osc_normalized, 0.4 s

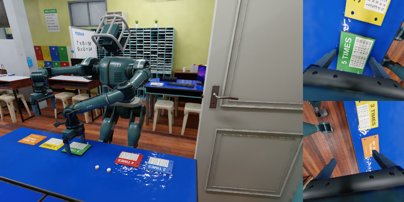R 427 -288 161, 0 0 -100, 100 5 0, 110. L 512 -4 20, 0 0 -100, -100 -4 0, 100. Base. Camera 1062 596 540, -90 -28 -33, -30 95 1

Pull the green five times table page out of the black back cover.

[0.000, 0.000, 0.000, 0.000, 0.000, 0.000, -1.00, 0.000, 0.000, -0.015, 0.000, 0.000, 0.000, -0.83, 0.000, 0.000, 0.000]
